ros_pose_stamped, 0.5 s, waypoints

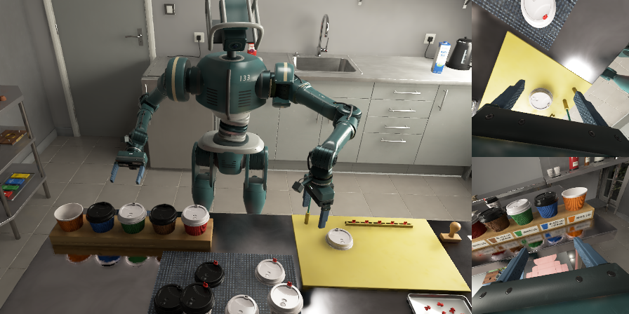R 368 -366 83, 93 0 -37, 0 -100 0, 89. L 561 320 146, 0 0 -100, -92 -38 0, 96. Base. Camera 1485 135 898, -85 -6 -52, -9 100 3
right_pose: {position: {x: 0.3683, y: -0.3663, z: 0.0826}, orientation: {x: -0.829, y: -0.001, z: -0.559, w: 0.001}}
right_gripper: {position: 0.0889}
left_pose: {position: {x: 0.5614, y: 0.3204, z: 0.1462}, orientation: {x: 0.832, y: -0.555, z: 0.000, w: 0.002}}
left_gripper: {position: 0.0964}
base: {forward: 0.0000, left: 0.0000, turn_left: 0.000}

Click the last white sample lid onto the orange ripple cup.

right_pose: {position: {x: 0.3681, y: -0.3663, z: 0.0827}, orientation: {x: -0.829, y: -0.001, z: -0.559, w: 0.001}}
left_pose: {position: {x: 0.5337, y: 0.4126, z: 0.1348}, orientation: {x: 0.749, y: -0.663, z: 0.000, w: 0.001}}
base: {forward: -0.0001, left: 0.0000, turn_left: 0.000}
